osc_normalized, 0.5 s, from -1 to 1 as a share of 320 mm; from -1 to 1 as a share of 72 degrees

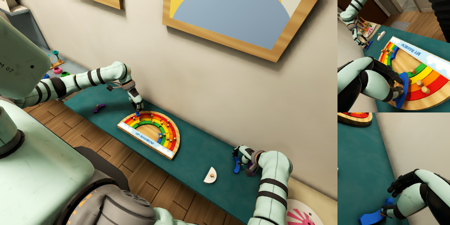R 519 -442 54, 0 2 -100, 75 67 1, 26, tips 12 20 105, 20 58 106, 5 59 106. L 473 88 83, 0 1 -100, 10 99 1, 4, tips 13 -31 104, 21 -47 105, 5 -48 105. Base. Camera 70 -300 707, 58 29 -76, 53 -85 8

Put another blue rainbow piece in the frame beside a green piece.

[0.015, -0.053, -0.024, -0.003, 0.000, -0.016, 0.35, 0.000, 0.000, 0.000, 0.000, 0.000, 0.000, 0.000, 0.000, 0.000, -0.087, -0.147, -0.020, 0.000, 0.000, -0.654, 1.00, 0.000, 0.000, 0.000, 0.000, 0.000, 0.000, 0.000, 0.000, 0.000, 0.000, 0.000, 0.000]
